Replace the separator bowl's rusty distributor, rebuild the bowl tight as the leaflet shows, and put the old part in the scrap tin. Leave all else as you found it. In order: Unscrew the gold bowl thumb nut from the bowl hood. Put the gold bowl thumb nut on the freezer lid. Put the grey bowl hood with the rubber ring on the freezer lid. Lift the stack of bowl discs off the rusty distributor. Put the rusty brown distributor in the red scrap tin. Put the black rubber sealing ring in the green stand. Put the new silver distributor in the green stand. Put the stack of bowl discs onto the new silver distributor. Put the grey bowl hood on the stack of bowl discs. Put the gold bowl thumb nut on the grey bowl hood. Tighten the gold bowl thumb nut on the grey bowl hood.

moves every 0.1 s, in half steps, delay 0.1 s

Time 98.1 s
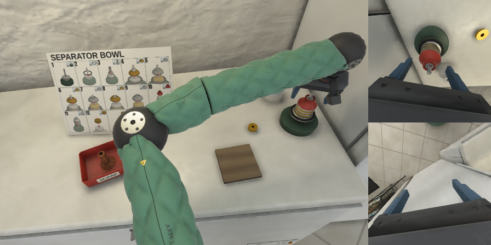C552 R673607311500600500403500524110e749605227 L591631374508597524406500533081e469591315

L463464573484494506500
L457498587482492506494
L455516589482492506500
L455524587482492506496e558518521
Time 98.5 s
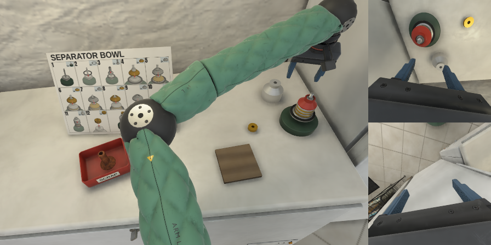C552 R673607311500600500403500524110e749605227 L585622388504599513404500529070e475588316

L461540573484494506500e556524519
L469554560488496504500e554534521
L479558536494496502500e534538515
L490550514498498500500
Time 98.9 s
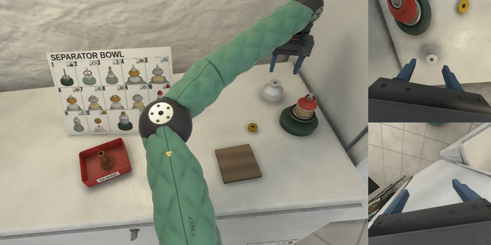C552 R673607311500600500403500524110e749605227 L577631405500600501403500525066e483592320

L494528502
hold
hold
hold
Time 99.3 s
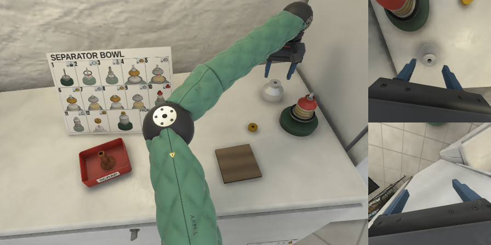C552 R673607311500600500403500524110e749605227 L576638407500600500403500524066e483596320

hold
L498516498
L498532498
L498536498
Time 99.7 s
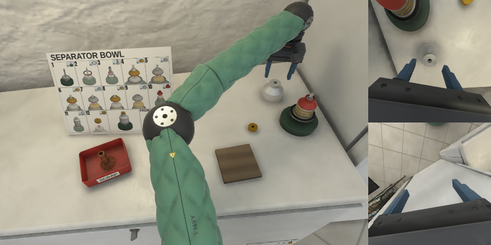C552 R673607311500600500403500524110e749605227 L576641407500600500403500524066e483597320

L498528498
L498520496
L498512496
hold
